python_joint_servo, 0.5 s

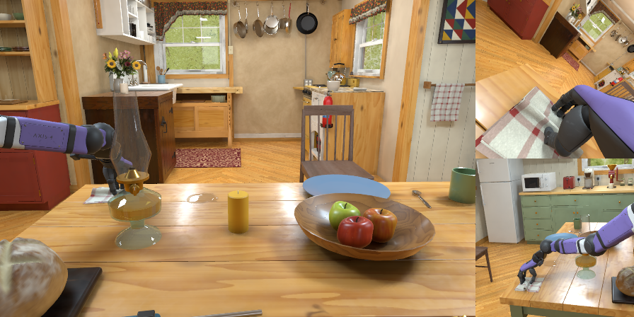R joints 40 45 37 -38 -46 -8, 608 -322 14, 3 -1 -100, 100 8 3, 34, tips 16 30 119, 21 81 123, 4 77 122, -12 76 120, -28 78 107. Torso joints 324. Base. Camera -405 -712 390, 97 -1 -26, -1 -100 -1
arm.servo_j([0.693, 0.790, 0.650, -0.657, -0.798, -0.147])
arm.gripper.move(0.034)
arm.move_thumb(0.016, 0.030, 0.119)
arm.move_index(0.021, 0.081, 0.123)
arm.move_middle(0.004, 0.077, 0.122)
arm.move_ring(-0.012, 0.076, 0.120)
arm.move_little(-0.028, 0.078, 0.107)
torso.move(0.324)
base.move(0.000, 0.000, 0.000)

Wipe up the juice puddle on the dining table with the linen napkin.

arm.servo_j([0.694, 0.777, 0.694, -0.683, -0.844, -0.113])
arm.gripper.move(0.000)
arm.move_thumb(0.020, 0.061, 0.107)
arm.move_index(0.020, 0.051, 0.118)
arm.move_middle(0.004, 0.056, 0.119)
arm.move_ring(-0.012, 0.065, 0.120)
arm.move_little(-0.028, 0.068, 0.107)
